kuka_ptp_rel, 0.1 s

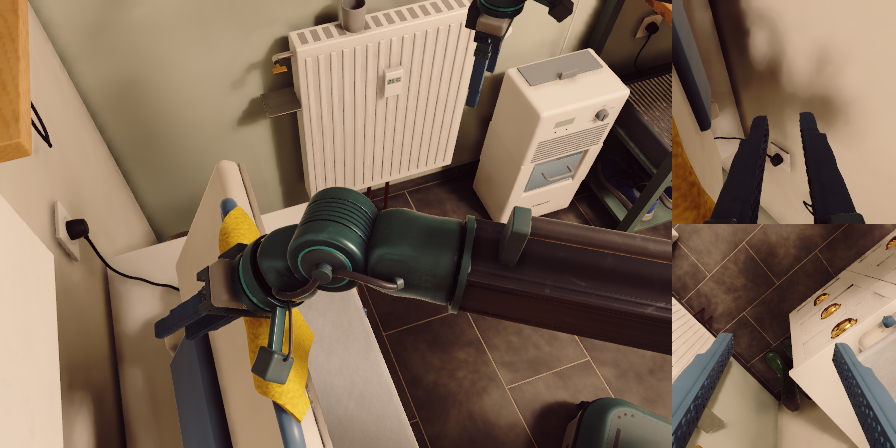R joints 0 148 193 0 -90 0, 794 -169 1212, 0 0 -100, 0 100 0, 80. L joints 13 157 206 -14 -47 -57, 947 413 1282, 63 33 -71, 51 51 69, 24. Torso joints 962. Camera 681 547 1825, 27 -49 -83, -89 -45 -2

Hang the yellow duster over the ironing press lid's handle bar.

L: PTP_REL {A1 -0.67, A2 -6.0, A3 -6.2, A4 -4.16, A5 2.62, A6 2.65}
